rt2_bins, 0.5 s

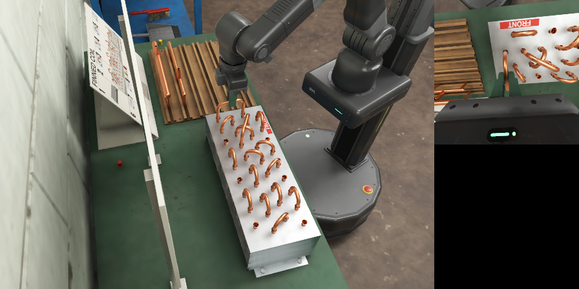R 561 -51 188, 0 0 -100, 35 94 0, 8. Base. Camera 1034 532 926, -37 -50 -78, -81 58 1

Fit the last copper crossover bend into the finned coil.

0 128 128 124 128 128 128 255 128 128 128
